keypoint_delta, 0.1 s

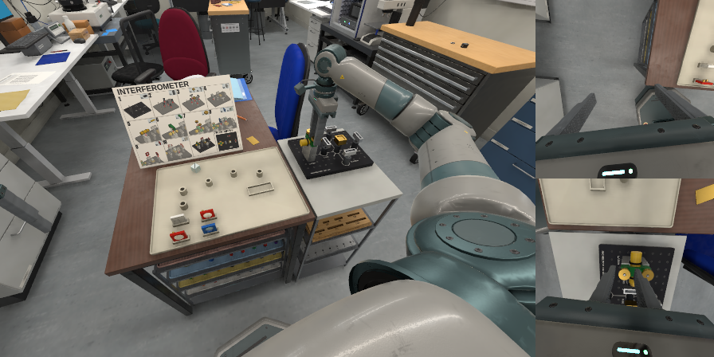R 173 467 623, 1 100 -1, -17 1 99, 40. L -541 402 191, 0 100 0, 87 0 50, 128. Camera 1339, 0 74 67, 100 0 0

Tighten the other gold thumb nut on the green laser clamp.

R501500500528500513472500487 L500500500
